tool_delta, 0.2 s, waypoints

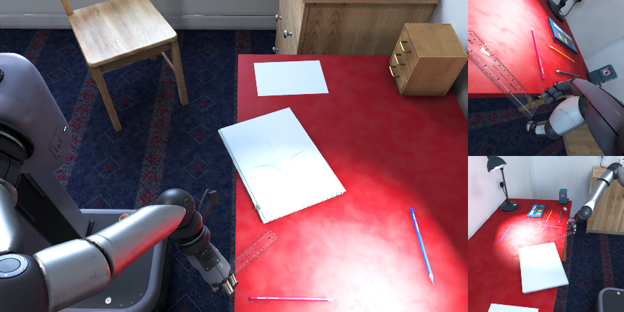R -36 764 252, 0 100 0, 66 0 -75, 43, tips 13 11 105, 20 67 105, 5 67 105, -8 34 55. Camera 1523, 0 81 59, 100 1 0

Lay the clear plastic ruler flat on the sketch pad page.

R501500507499501499500t500500500i500500500m500500500r500500500
